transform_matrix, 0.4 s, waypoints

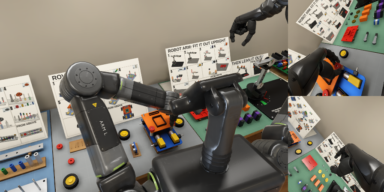R 461 -351 409, 0 0 -100, 91 42 0, 17, tips 15 24 124, 15 69 126, 7 44 74, -10 40 66, -21 40 59. L 388 -58 102, 0 0 -100, -83 55 0, 18, tips 15 -29 124, 25 -61 126, 6 -62 125, -10 -42 57, -22 -42 51. Base. Camera -156 249 758, 73 -23 -64, -30 -95 0
right matrix: -0.421 0.907 -0.001 0.461 0.907 0.421 0.004 -0.351 0.003 0.001 -1.000 0.409; gripper: 0.017; thumb: 0.015 0.024 0.124; index: 0.015 0.069 0.126; middle: 0.007 0.044 0.074; ring: -0.010 0.040 0.066; little: -0.021 0.040 0.059
left matrix: -0.551 -0.835 0.002 0.388 -0.835 0.551 0.004 -0.058 -0.004 0.000 -1.000 0.102; gripper: 0.018; thumb: 0.015 -0.029 0.124; index: 0.025 -0.061 0.126; middle: 0.006 -0.062 0.125; ring: -0.010 -0.042 0.057; little: -0.022 -0.042 0.051
base: 0.000 0.000 0.000

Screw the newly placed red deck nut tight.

right matrix: -0.421 0.907 -0.001 0.461 0.907 0.421 0.003 -0.351 0.003 0.000 -1.000 0.409; gripper: 0.018; thumb: 0.016 0.024 0.125; index: 0.015 0.068 0.125; middle: 0.006 0.044 0.074; little: -0.021 0.039 0.060
left matrix: -0.924 -0.383 0.005 0.388 -0.383 0.924 -0.001 -0.058 -0.005 -0.003 -1.000 0.103; gripper: 0.003; thumb: 0.016 -0.040 0.121; index: 0.023 -0.054 0.124; middle: 0.006 -0.058 0.124; ring: -0.010 -0.042 0.056; little: -0.021 -0.042 0.051
